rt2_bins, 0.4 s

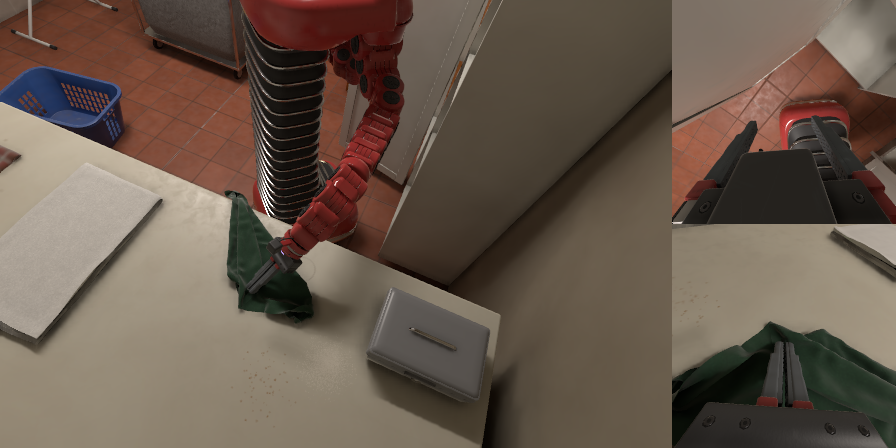R -423 -693 918, -73 -17 -66, -22 98 0, 3. L 407 169 697, 0 0 -100, 0 -100 0, 80. Camera -451 -1032 1750, 29 45 -84, 92 -38 12

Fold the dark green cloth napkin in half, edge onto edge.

0 136 129 146 127 132 134 244 128 128 128 128 128 128 0
